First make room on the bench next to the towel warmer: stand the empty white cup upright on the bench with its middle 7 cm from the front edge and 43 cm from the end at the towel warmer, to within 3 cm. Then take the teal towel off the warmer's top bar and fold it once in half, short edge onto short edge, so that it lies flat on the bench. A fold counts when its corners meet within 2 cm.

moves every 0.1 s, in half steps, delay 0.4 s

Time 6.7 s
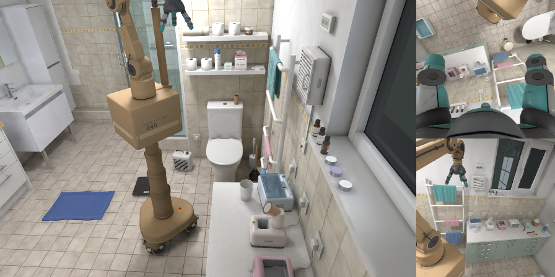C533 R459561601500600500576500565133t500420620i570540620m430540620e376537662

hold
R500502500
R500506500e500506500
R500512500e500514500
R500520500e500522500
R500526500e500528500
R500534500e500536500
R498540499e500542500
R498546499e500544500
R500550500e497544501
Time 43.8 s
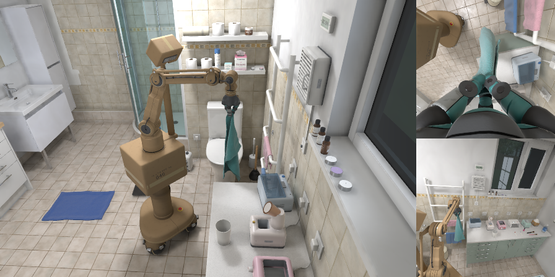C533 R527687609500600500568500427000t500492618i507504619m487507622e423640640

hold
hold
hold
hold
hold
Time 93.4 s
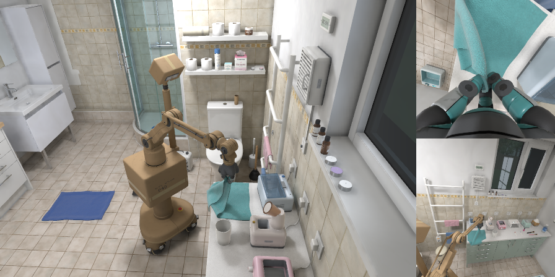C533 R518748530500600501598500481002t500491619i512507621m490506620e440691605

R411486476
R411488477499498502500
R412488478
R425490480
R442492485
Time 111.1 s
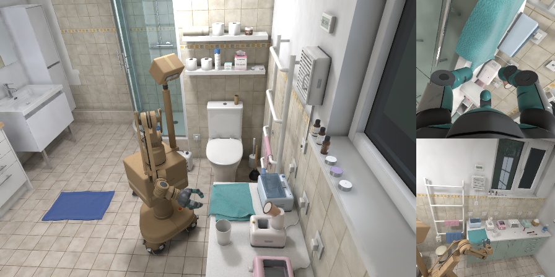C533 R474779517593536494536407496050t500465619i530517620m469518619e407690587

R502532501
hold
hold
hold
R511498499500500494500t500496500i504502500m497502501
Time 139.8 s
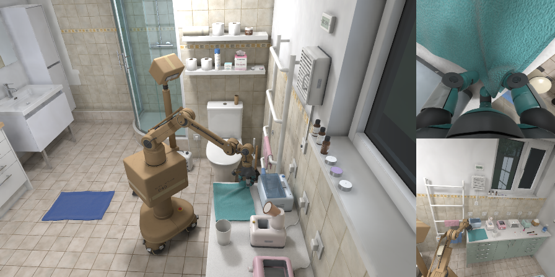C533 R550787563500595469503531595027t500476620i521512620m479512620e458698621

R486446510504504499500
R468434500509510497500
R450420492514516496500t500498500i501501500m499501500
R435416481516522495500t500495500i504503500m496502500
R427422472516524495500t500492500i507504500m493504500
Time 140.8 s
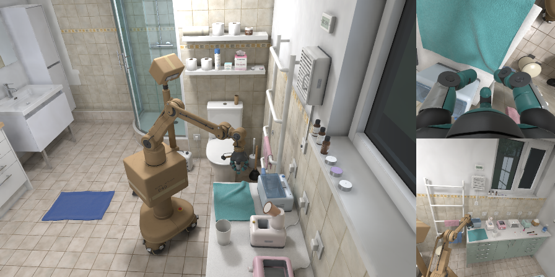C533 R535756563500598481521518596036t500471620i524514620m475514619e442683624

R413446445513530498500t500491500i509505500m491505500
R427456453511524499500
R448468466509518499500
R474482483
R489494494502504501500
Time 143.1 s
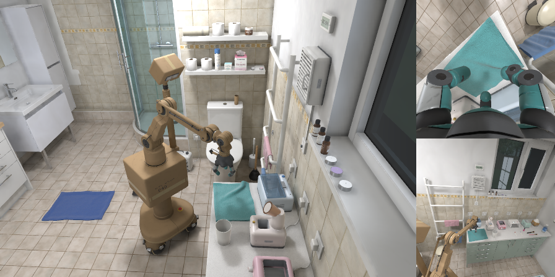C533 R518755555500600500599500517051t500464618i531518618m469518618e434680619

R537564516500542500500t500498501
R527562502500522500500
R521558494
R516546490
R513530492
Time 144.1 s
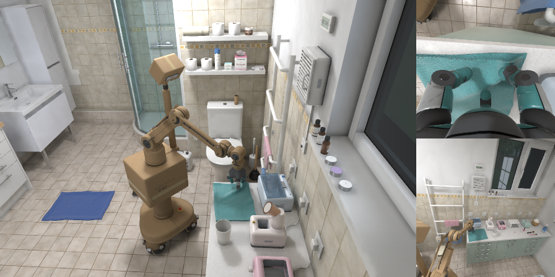C533 R535784562500600500586500449049t500465620i530518620m470518620e450693615

R518500489
R518492491
R515482492
R508466494
R503452499
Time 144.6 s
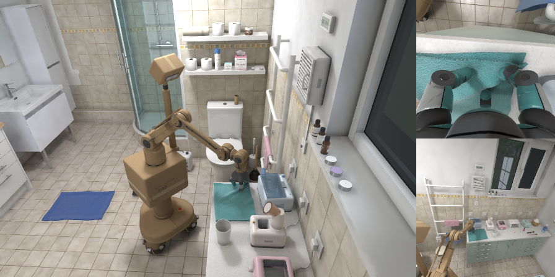C533 R539788560500600500586500449049t500465620i530518620m470518620e453697613

R500448500
R499454502
R500472500
R498488499
hold
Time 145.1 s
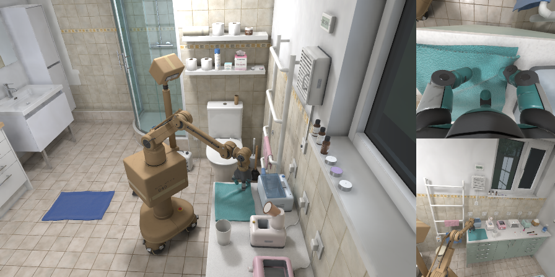C533 R542781558500600500586500449049t500465620i530518620m470518620e454698613

hold
R506498508490518491500t500502500i498499500m502499500
R513498517480538483500t500506500i495497500m505497500
R517496524474550477500
R519496525472554476500t500506500i495497500m505497500
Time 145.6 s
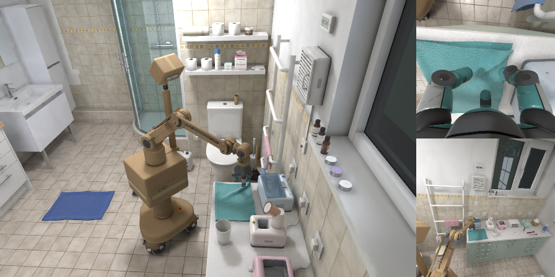C533 R542775558500600500586500449049t500465620i530518620m470518620e452696613

R520496523470554476500t500503499i496497498m504498498
R519496525470556476500t500509496i489493494m511494494
R519496525470556476500t500502499i498499499m502499499
R520498523470556476500t500505498i494497497m506497497
R522504522469554473500t500497502i504502503m497502503
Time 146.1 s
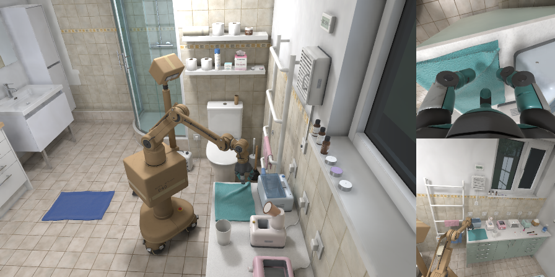C533 R546775562511598482565479427039t500471620i526515620m474515620e449690620

R522512522471552472500
R524526516475544473500
R522540509479534474500i502501501
R521544507482526477500
R517538506485520481500
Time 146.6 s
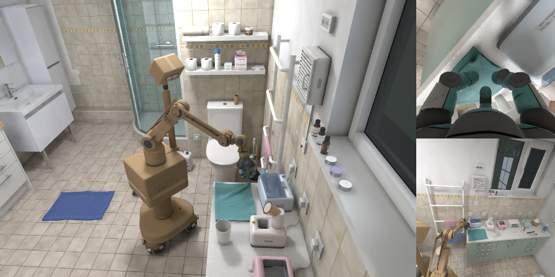C533 R551775568514586450517448416026t500476618i520511617m480512617e451688629

R510522503491512489500
R502508501
R498500499
hold
hold
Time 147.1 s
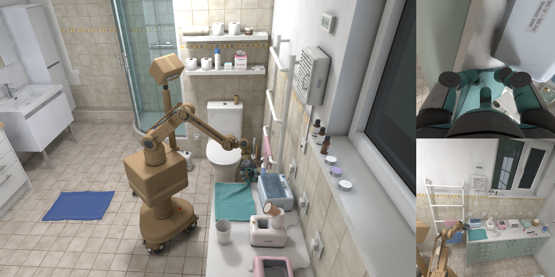C533 R557783570513572432481434427033t500473620i524514620m477513620e459695632

R496500492
R492502485500498500500
R488502484
R488500486
R487498487
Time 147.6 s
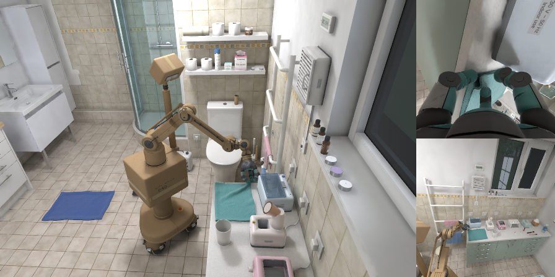C533 R557785570513571430478433429033t500473620i524514620m477513620e460696632

R487498487
R487498487
R489498488
R489500488
R489500488
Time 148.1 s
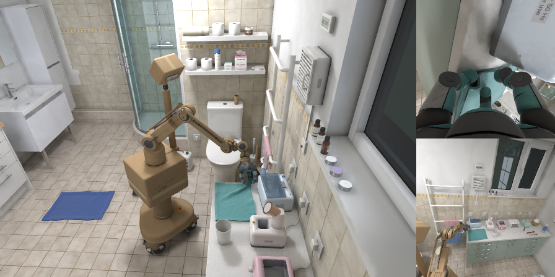C533 R554785566514571430479434428033t500473620i524514620m477513620e459695630

hold
R497498497
hold
hold
R495500496501502503500t500502500i498499500m502499500
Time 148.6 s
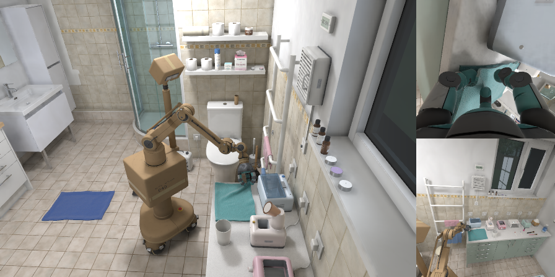C533 R551785563514571430479434428033t500473620i524514620m477513620e458694629

R491500495t500505500i495497500m505497500
Rt500505500
Rt500505500i494497501m506497502
Rt500505500i494496502m506496502
Rt500505500i493496501m507496501
Rt500506500
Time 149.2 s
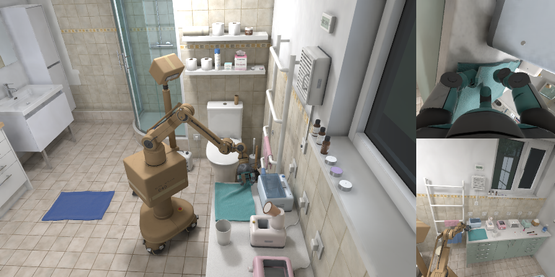C533 R550785563512571431479434428028t500476620i521512620m479512620e457694629

Rt500506500i495497498m505497498
Rt500506499i496498498
Rt500506499
Rt500505498
Rt500505498
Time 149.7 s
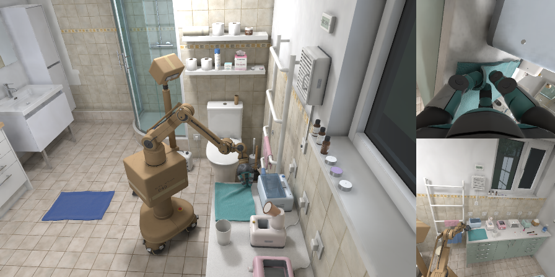C533 R550785563512571431479434428012t500483620i515508622m486508622e457694628

Rt500501500
hold
Rt500507496i493496496m508496496
Rt500515489i483490487m518489486
Rt500521483i474485476m526485475
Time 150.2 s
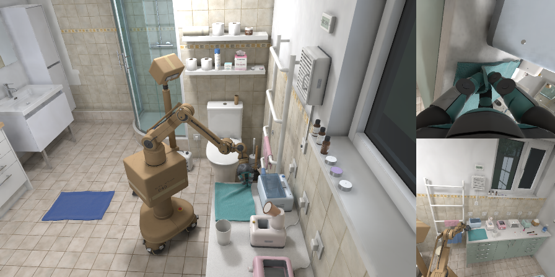C533 R550785563512571431479434428007t500488620i513507621m487508622e457694628

hold
Rt500521483
Rt500523481i476486475m525486474
Rm525486475
hold
hold
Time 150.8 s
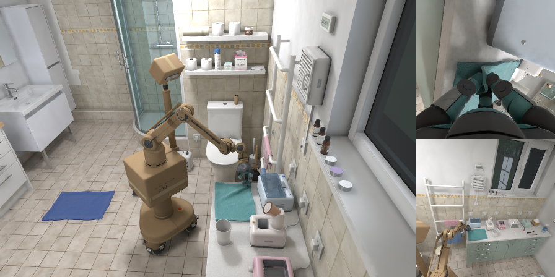C533 R550785563512571431479434428002t500488620i510506620m490506620e457694629

Rt500525480i475486474m526485473
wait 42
R498496499
R497482501
R497464501499500497500
R494454500
R489448496
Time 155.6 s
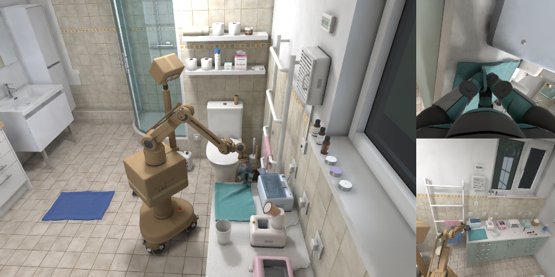C533 R550785563512571431479434428002t500489620i510506620m490506620e457694628

R482446492
R475442488
R470444482
R468448477
R464452474
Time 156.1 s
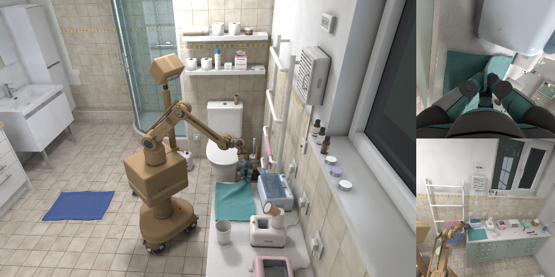C533 R549775562513571430478434428002t500489620i510506620m490506620e453690630

R461456473
R462464475
R469472478
R482484486
hold
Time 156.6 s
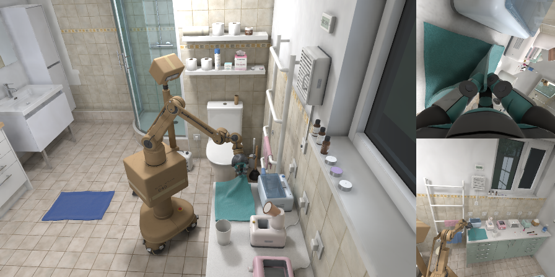C533 R541762557513571431478434428002t500489620i510506620m490506620e443682630

hold
hold
hold
hold
R500498500
hold
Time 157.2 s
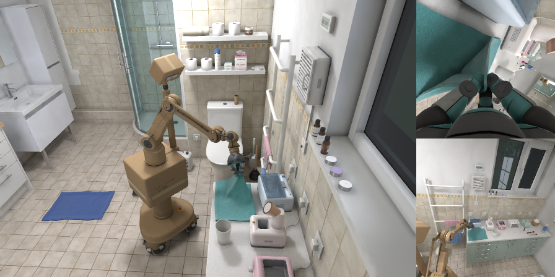C533 R535757553513571430478434429002t500489620i510506620m489506620e438678630

hold
hold
hold
hold
hold
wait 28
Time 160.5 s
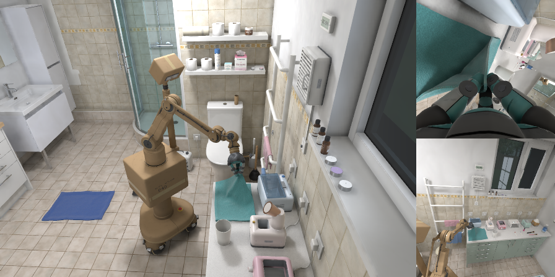C533 R535757553513571430478434429002t500488620i509505620m490506620e438678630

hold
hold
Rt500525479
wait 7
R517512514
R534528526500498500500
R542540532
R539544529
R534546526
R532548525
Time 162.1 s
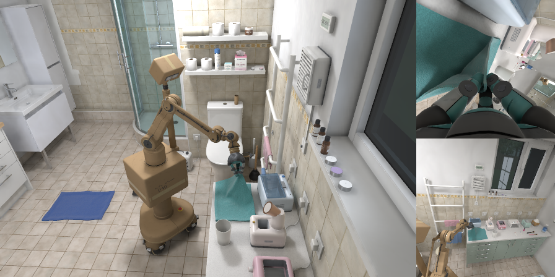C533 R536758554513571430478434429002t500488620i509505620m490506620e439679630

R527548521
R521546519
R516544516
R513540513
R510536509
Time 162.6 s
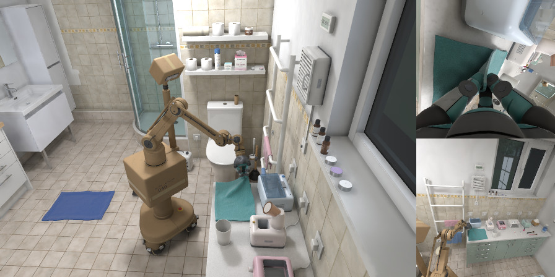C533 R546769561513570430479433429002t500488620i509505620m490506620e448685630

R506532508
R504528508
R504526506
R503516503
hold
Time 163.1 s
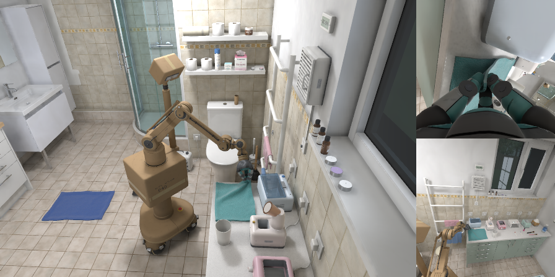C533 R550780565513570430479433429002t500488620i509505620m490506620e455691630

hold
hold
hold
hold
hold
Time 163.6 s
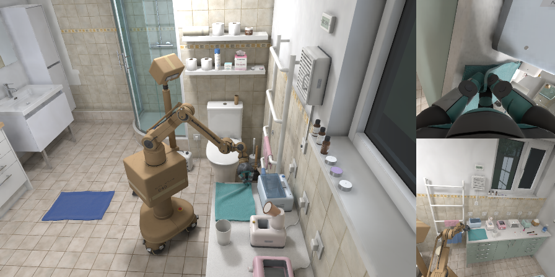C533 R551786566513571430479433428002t500488620i509505620m490506620e458694630

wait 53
Rt500523481
Rt500519486i480489481m521488480
Rt500507493i493496492m507496492
Rt500494499i507504499m494503499
Rt500492499i511506501m490506501
Rt500489500i510506499m491505499
Rt500493500i507504500
Rt500497500i502501500m498501500
hold
hold
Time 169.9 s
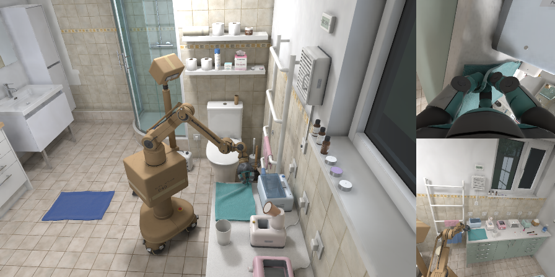C533 R551786566513571430479434428010t500484619i513508619m487508619e458694630

R505500512t500501500
R512498523t500502499i497498498m503498498
R516498528t500505497i494496496m507496495
R517498526t500506497i492495495m509495494
R514496528m506496496
R512492527501500503500
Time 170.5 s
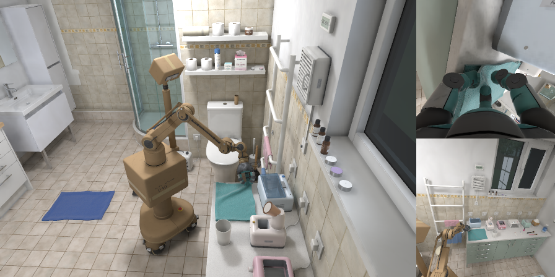C533 R552786566513571431479434428023t500478619i519511619m481511620e458694630

R501474523508494509500t500495503i506504504m493504504
R488452519513484517500m492504505
R472432514520474523500
R462424507523466526500t500496501i505503502m495503502
R454430494527458528500t500494500i506504501m494504501
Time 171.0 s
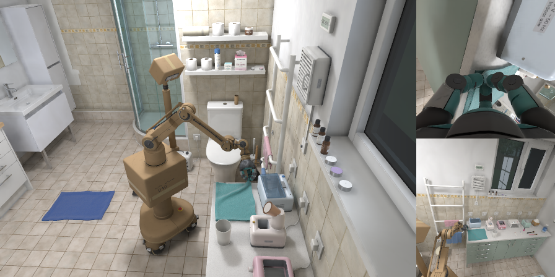C533 R556785573513571431479434428006t500484616i511506615m489506614e460695633

R447440483529450528500t500491501i508505501m492505501
R443450473529444526500t500489500i510506500m490506500
R443456469530442524500t500489500i511506500m489506500
R443458469531444522500t500489500i511507500m489506500
R443458469530444524500t500488500i511507500m489507500
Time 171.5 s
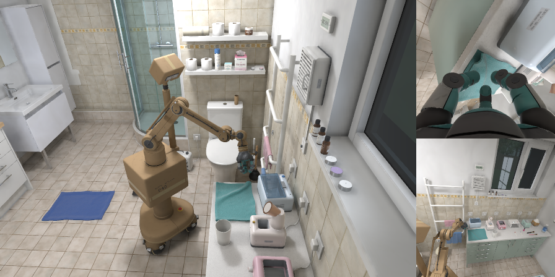C533 R549769576512584447511446416024t500477619i519511619m481511619e447684633

R445458470530444524500t500491500i509505500m491505500
R445460470528444524500t500494500
R454466473525454521500
R464474480520464517500
R480486489511480510500
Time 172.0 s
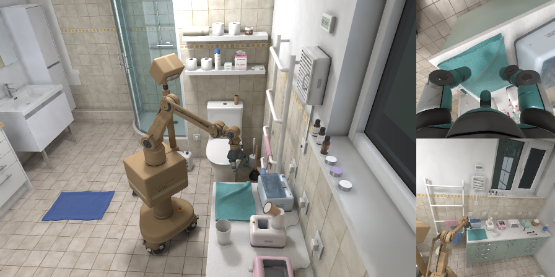C533 R533757569510598481565479427060t500459620i535520619m466520619e434677627

hold
R498498499
R500500500500500500500
hold
hold
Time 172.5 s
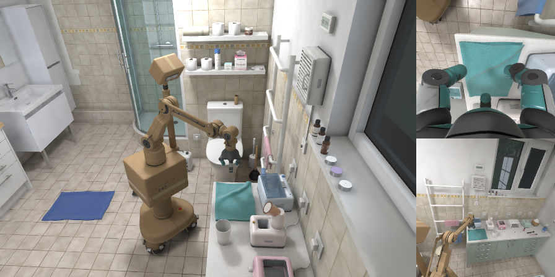C533 R524750564500600500586500449069t500455620i539522619m461522619e434678623

hold
hold
hold
hold
hold
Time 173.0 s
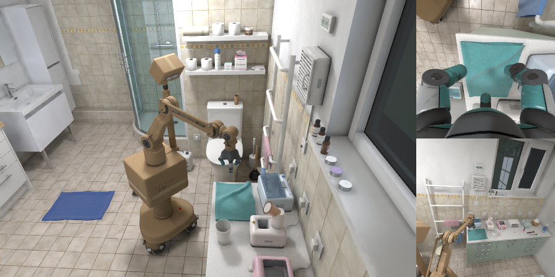C533 R524750564500600500586500449069t500455620i539522619m461522619e434678623

hold
hold
hold
hold
hold
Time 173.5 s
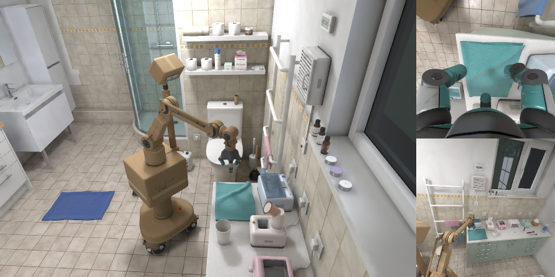C533 R524750564500600500586500449069t500455620i539522619m461522619e434678623

done
